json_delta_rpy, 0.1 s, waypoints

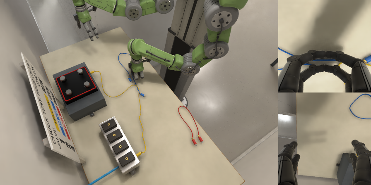R 378 -416 186, 0 0 -100, 0 100 0, 126, tips 18 -74 147, 18 74 147, -18 74 147, -18 -74 147. L 292 -44 30, 0 0 -100, 35 94 0, 0, tips 18 8 130, 18 -4 130, -18 -5 131, -18 5 131. Base. Camera 700 440 895, -34 -38 -86, -76 65 1

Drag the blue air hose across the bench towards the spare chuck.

{"right": {"position": {"x": -0.2, "y": 0.4, "z": 0.2}, "rotation": {"roll": -0.1, "pitch": -0.1, "yaw": 0.0}}, "left": {"position": {"x": 1.5, "y": -1.3, "z": -4.0}, "rotation": {"roll": 0.0, "pitch": 0.0, "yaw": 0.1}, "thumb": {"thumb_x": 0.0, "thumb_y": -3.5, "thumb_z": -2.0}, "index": {"index_x": 0.0, "index_y": 5.2, "index_z": -2.9}, "middle": {"middle_x": 0.0, "middle_y": 6.5, "middle_z": -3.3}, "ring": {"ring_x": 0.0, "ring_y": -6.7, "ring_z": -3.1}}, "base": {"forward": 0.3, "left": -0.1, "turn_left": 0.0}}
